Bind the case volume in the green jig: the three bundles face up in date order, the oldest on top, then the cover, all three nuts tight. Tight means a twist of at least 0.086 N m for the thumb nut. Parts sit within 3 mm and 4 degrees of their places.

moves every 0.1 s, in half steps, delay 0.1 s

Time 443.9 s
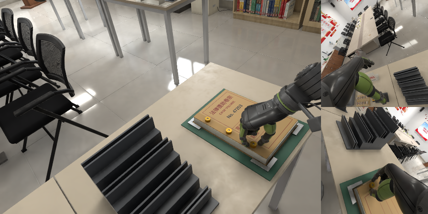C541 R543629347500600500402500518009t508530624i523563626m507545569r490541562l479540557e631543363 L461506304500600500584500446096t515512623i521394624m504394625r487393622l472396602e471508234

Rt500510499i501491498
Rt508513498i495487496
Rt511514497i493485495
Rt512509499i494490497
Rt512509498
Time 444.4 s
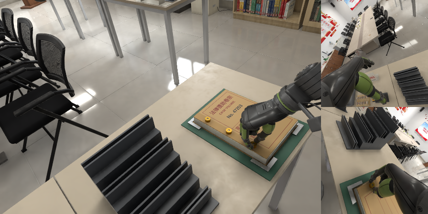C541 R543629347499600500402500518000t505538624i525554625m507545569r490541562l479540557e631543363 L461506304500600500584500446096t515512623i521394624m504394625r487393622l472396602e471508234

Rt513509497
Rt512511496i496489495
Rt512512495i496488494
R501500497t512514495
Ri498486494
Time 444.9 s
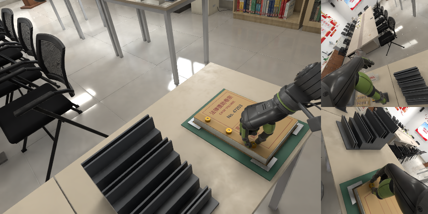C541 R543629347499600500402499518002t510534624i520558626m507545569r490541562l479540557e631543363 L461506304500600500584500446096t515512623i521394624m504394625r487393622l472396602e471508234

hold
Rt508517494
Rt503499499i498502500
Rt502496499i498505500
Rt501496500
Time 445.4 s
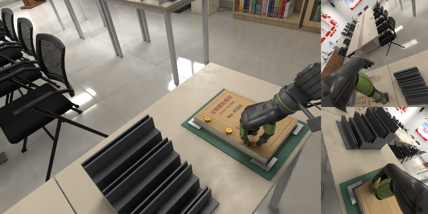C541 R543629347499600500402500518006t515532624i516560626m507545569r490541562l479540557e631543363 L461506304500600500584500446096t515512623i521394624m504394625r487393622l472396602e471508234

Rt496497500i503503500
Rt491500500i509500500
Rt487504500i512496500
Rt489506500i511494500
Rt496509500i503492499
